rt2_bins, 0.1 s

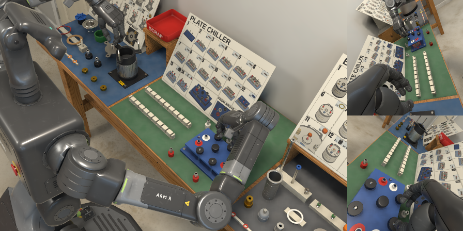R 522 -229 102, 0 0 -100, 8 100 0, 34, tips 15 23 124, 24 71 125, 6 71 125, -10 40 64, -21 39 58. L 403 265 264, 0 0 -100, -39 92 0, 14, tips 15 -32 124, 24 -61 126, 6 -61 125, -10 -40 66, -21 -39 59. Base. Camera -105 -747 1103, 41 53 -75, 79 -61 0

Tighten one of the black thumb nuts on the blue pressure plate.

0 127 132 128 128 128 141 166 128 128 128 128 128 128 128 128 128 128 128 129 128 128 128 128 128 128 128 128 128 218 128 128 128 128 128 128 128 128 128 128 128 128 128 128 128 128 128 128
